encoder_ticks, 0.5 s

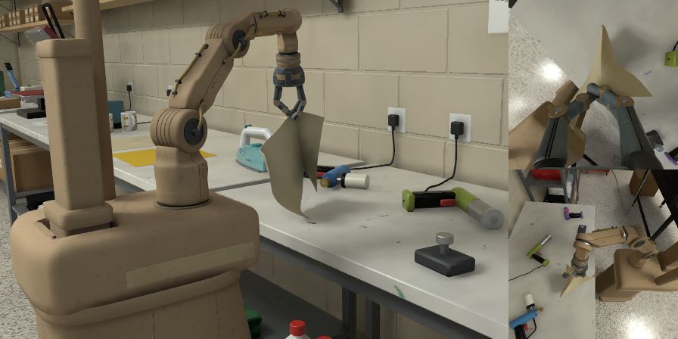R joints -18 35 53 -24 99 24, 436 150 261, 13 16 -98, 80 -60 0, 0, tips 0 -1 119, 10 -1 120, -10 10 124. Torso joints 535. Camera -465 -1129 445, 51 83 -20, 85 -53 -4
1846,2444,2651,1778,3175,2321,0,0,-1,119,10,-1,120,-10,10,124,535

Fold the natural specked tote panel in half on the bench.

1784,2479,2593,1779,3220,2206,0,0,6,115,10,-6,119,-10,-3,118,535
